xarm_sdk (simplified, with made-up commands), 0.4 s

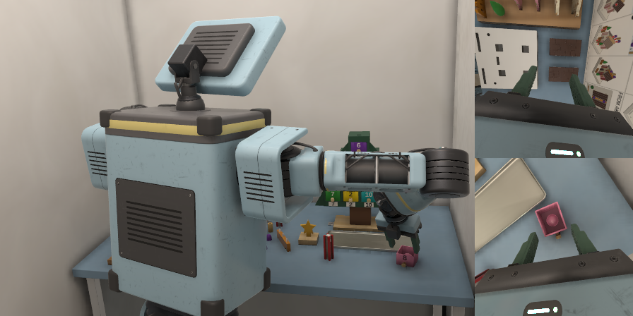R 417 -399 67, 42 -5 -91, -12 -99 0, 62. L 346 234 192, -5 31 -95, 99 14 -1, 62. Base. Camera -931 -794 765, 78 55 -28, 56 -83 -8
right.set_servo_cartesian([416.8, -399.2, 66.5, 179.9, -25.1, -6.6])
right.set_gripper_position(479)
left.set_servo_cartesian([345.7, 234.2, 192.2, -179.6, -18.2, 97.7])
left.set_gripper_position(479)
base.move(0.0, 0.0, 0.0)

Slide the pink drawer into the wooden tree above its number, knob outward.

right.set_servo_cartesian([415.3, -399.7, 56.9, 179.8, -27.9, 1.9])
left.set_servo_cartesian([345.6, 234.2, 192.1, -179.5, -18.2, 97.7])
